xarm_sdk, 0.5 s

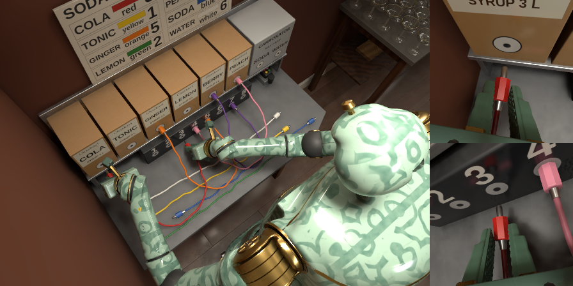R 513 103 56, 64 27 -72, 2 -94 -34, 18. L 535 401 170, 64 18 -74, 0 -97 -24, 18. Base. Camera 54 369 1212, 33 -27 -90, -61 -79 2
right.set_servo_cartesian([513.3, 103.1, 56.3, -154.6, -37.2, -15.0])
right.set_gripper_position(136)
left.set_servo_cartesian([535.4, 401.5, 169.9, -162.2, -38.7, -11.2])
left.set_gripper_position(135)
base.move(0.0, 0.0, 0.0)

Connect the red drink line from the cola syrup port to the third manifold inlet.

right.set_servo_cartesian([543.0, 97.2, 59.5, -154.4, -37.3, -11.4])
right.set_gripper_position(2)
left.set_servo_cartesian([563.9, 401.6, 176.9, -162.2, -38.7, -11.2])
left.set_gripper_position(0)
